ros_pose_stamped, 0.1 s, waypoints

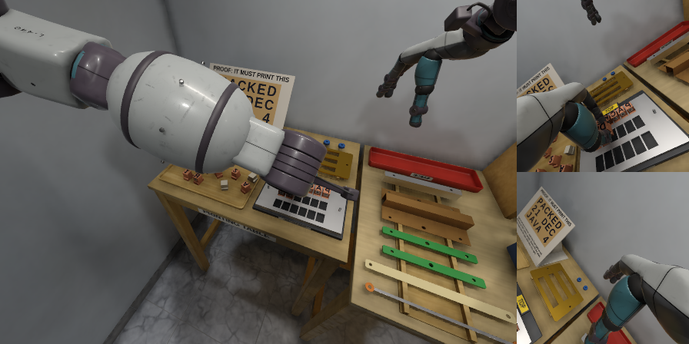R 684 -369 257, 0 0 -100, 100 0 0, 119, tips 21 -14 152, 30 130 154, 6 130 155. L 587 -135 74, 12 -2 -99, -91 39 -12, 4, tips 23 -42 152, 24 -76 154, 9 -55 79. Base. Head -3 46. Camera 243 -4 491, 70 -3 -72, -5 -100 0
right_pose: {position: {x: 0.6845, y: -0.3690, z: 0.2573}, orientation: {x: 0.707, y: 0.707, z: 0.000, w: 0.000}}
right_gripper: {position: 0.1190}
right_thumb: {thumb_x: 0.0213, thumb_y: -0.0135, thumb_z: 0.1519}
right_index: {index_x: 0.0300, index_y: 0.1296, index_z: 0.1536}
right_middle: {middle_x: 0.0057, middle_y: 0.1302, middle_z: 0.1545}
left_pose: {position: {x: 0.5871, y: -0.1349, z: 0.0738}, orientation: {x: -0.552, y: 0.831, z: -0.041, w: 0.045}}
left_gripper: {position: 0.0039}
left_thumb: {thumb_x: 0.0230, thumb_y: -0.0416, thumb_z: 0.1524}
left_index: {index_x: 0.0242, index_y: -0.0764, index_z: 0.1543}
left_middle: {middle_x: 0.0086, middle_y: -0.0553, middle_z: 0.0787}
base: {forward: 0.0000, left: 0.0000, turn_left: 0.000}
head: {pan: -0.050, tilt: 0.800}

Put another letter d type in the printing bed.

right_pose: {position: {x: 0.6846, y: -0.3689, z: 0.2573}, orientation: {x: 0.707, y: 0.707, z: 0.000, w: 0.000}}
right_thumb: {thumb_x: 0.0213, thumb_y: -0.0134, thumb_z: 0.1520}
right_index: {index_x: 0.0300, index_y: 0.1295, index_z: 0.1536}
left_pose: {position: {x: 0.5866, y: -0.1344, z: 0.0689}, orientation: {x: -0.553, y: 0.831, z: -0.041, w: 0.044}}
left_gripper: {position: 0.0000}
left_thumb: {thumb_x: 0.0241, thumb_y: -0.0535, thumb_z: 0.1491}
left_index: {index_x: 0.0260, index_y: -0.0638, index_z: 0.1504}
left_middle: {middle_x: 0.0086, middle_y: -0.0554, middle_z: 0.0787}
base: {forward: 0.0002, left: 0.0001, turn_left: 0.000}
head: {pan: -0.053, tilt: 0.798}
